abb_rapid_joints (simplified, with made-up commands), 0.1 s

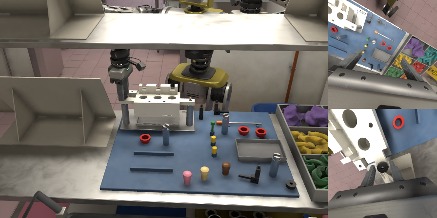R joints 108 28 -105 87 -74 84 -44, 489 -120 1033, 0 0 -100, 99 17 0, 40. L joints 137 60 -98 106 -57 115 -95, 340 280 1224, 0 0 -100, -55 83 0, 110. Torso joints 430. Base. Camera 1380 448 1637, -77 -35 -54, -40 91 -2
T_ROB_R: MoveAbsJ [108.0,28.3,-105.2,86.5,-73.9,84.5,-44.4], v10, fine, tool0;
T_ROB_R: g_MoveTo 40.1;
T_ROB_L: MoveAbsJ [137.2,60.0,-98.0,105.5,-57.2,114.6,-95.5], v10, fine, tool0;
T_ROB_L: g_MoveTo 110.0;
Set_torso [429.6];
Set_base [0.0,0.0,0.0];

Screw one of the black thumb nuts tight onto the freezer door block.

T_ROB_R: MoveAbsJ [107.1,28.5,-104.2,86.5,-74.6,85.1,-68.3], v40, fine, tool0;
T_ROB_L: MoveAbsJ [137.1,60.1,-98.1,105.7,-57.3,114.5,-95.5], v10, fine, tool0;
Set_torso [430.5];
